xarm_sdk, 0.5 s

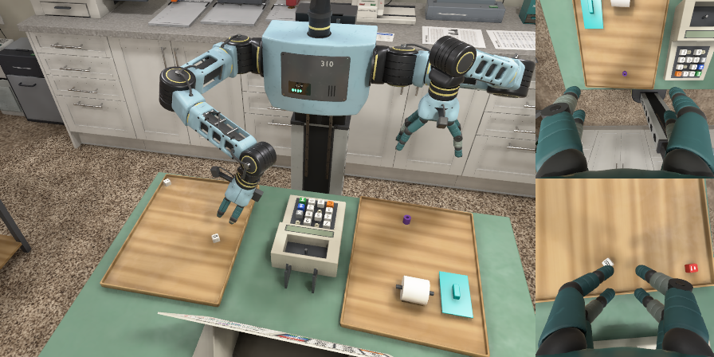R 475 -166 94, -3 -42 -91, -100 6 1, 27, tips 19 -22 131, 19 22 131, -19 22 131, -19 -22 131. L 357 314 300, 0 0 -100, 0 -100 0, 112, tips 19 66 131, 19 -66 131, -19 -66 131, -19 66 131. Base. Camera 1225 159 909, -73 -20 -66, -24 97 -4
right.set_servo_cartesian([475.3, -165.5, 93.9, 179.6, -25.0, -93.1])
right.set_gripper_position(207)
right.move_thumb(18.6, -21.6, 131.3)
right.move_index(18.6, 21.8, 131.3)
right.move_middle(-18.6, 21.6, 131.2)
right.move_ring(-18.6, -22.3, 131.4)
left.set_servo_cartesian([357.0, 313.5, 300.1, 179.9, 0.1, 0.0])
left.set_gripper_position(850)
left.move_thumb(18.6, 66.1, 131.0)
left.move_index(18.6, -66.1, 131.0)
left.move_middle(-18.6, -66.1, 131.0)
left.move_ring(-18.6, 66.1, 131.0)
base.move(0.0, 0.0, 0.0)

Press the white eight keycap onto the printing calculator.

right.set_servo_cartesian([508.9, -207.4, 78.1, 179.7, -25.2, -68.9])
right.move_thumb(18.6, -21.7, 131.5)
right.move_index(18.6, 21.9, 131.2)
right.move_middle(-18.6, 21.9, 131.3)
right.move_ring(-18.6, -22.2, 131.5)
left.set_servo_cartesian([356.9, 313.6, 300.1, 179.9, 0.1, 0.0])
base.move(0.1, 0.1, 0.0)
